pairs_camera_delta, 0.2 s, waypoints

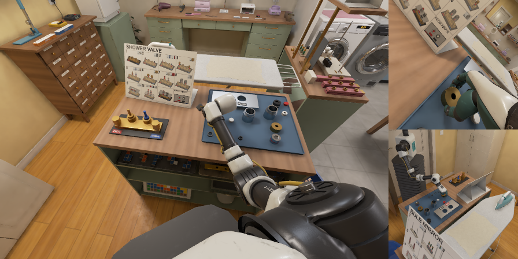R 101 -57 843, 0 64 77, -10 -77 63, 43, tips 15 18 124, 23 76 126, 6 77 125, -10 41 58, -21 41 52. Base. Head -25 50. Camera 643, 0 -63 -77

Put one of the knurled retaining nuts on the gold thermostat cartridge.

position x=+2 y=-11 z=-13 grip=-15 thumb thumb_x=+2 thumb_y=+30 thumb_z=-9 index index_x=-2 index_y=-18 index_z=-4 middle middle_x=+0 middle_y=-17 middle_z=-5 ring ring_x=+0 ring_y=+1 ring_z=-1 little little_x=+0 little_y=+1 little_z=-2 | base forward=+0 left=+0 turn_left=+0.0 | head pan=+0.1 tilt=+0.0
